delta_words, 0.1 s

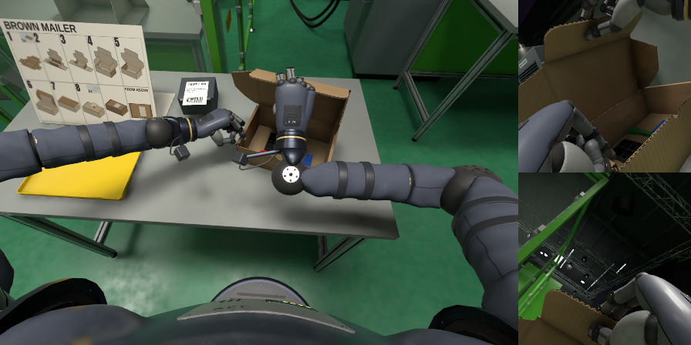R 57 333 445, 5 23 97, 1 -97 23, 0, tips 22 41 123, 25 53 125, 6 51 124, -10 43 56, -22 42 51. L -47 502 425, 61 79 9, -63 55 -54, 0, tips 21 -44 81, 17 -48 124, 6 -44 74, -10 -40 66, -22 -39 60. Camera 1390, 0 85 53, 100 0 0

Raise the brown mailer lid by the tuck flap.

R left 2 down 8 tipaway 3 cw 1t497530484i495485493m498481488r500500500l500500500 L left 1 near 7 tipaway 0t500500500i502511495m500500500r500501501l500500500
